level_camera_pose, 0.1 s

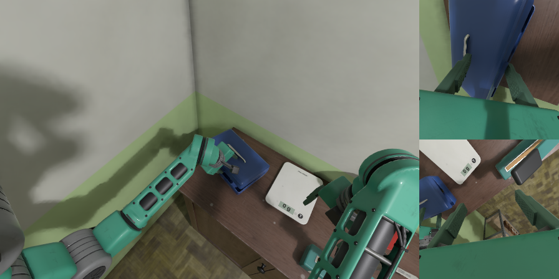R 287 532 130, 0 100 0, 46 0 -89, 104. L 70 710 389, 39 87 30, -69 49 -53, 70. Base. Camera 812, 0 81 58, 100 0 0
R572633282500600500546500411104 L518678347539587530431549447070 B500500500

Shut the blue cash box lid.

L517679347539587530431549447070
